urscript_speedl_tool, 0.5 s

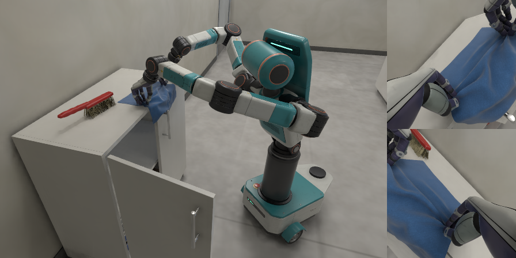R -165 533 1286, 0 100 0, -99 0 11, 0, tips 19 37 122, 21 52 120, 4 51 120, -12 51 118, -26 54 107. L -227 533 1069, 1 100 -1, 86 -1 -51, 0, tips 18 -38 123, 21 -53 120, 4 -52 120, -12 -52 117, -26 -54 106. Camera 1350, 0 54 84, 100 0 0

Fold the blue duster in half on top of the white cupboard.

speedl(in_tool([-0.009, -0.057, -0.093, 0.00, 0.00, 0.00]), a=5) # right
rq_move(255) # right
set_thumb([0.000, 0.000, 0.000]) # right
set_index([0.000, 0.000, 0.000]) # right
set_middle([0.000, 0.000, 0.000]) # right
set_ring([0.000, 0.000, 0.000]) # right
set_little([0.000, 0.000, 0.000]) # right
speedl(in_tool([0.040, 0.044, -0.095, 0.02, 0.01, 0.00]), a=5) # left
rq_move(255) # left
set_thumb([0.000, 0.000, 0.000]) # left
set_index([0.000, 0.000, 0.000]) # left
set_middle([0.000, 0.000, 0.000]) # left
set_ring([0.000, 0.000, 0.000]) # left
set_little([0.000, 0.000, 0.000]) # left
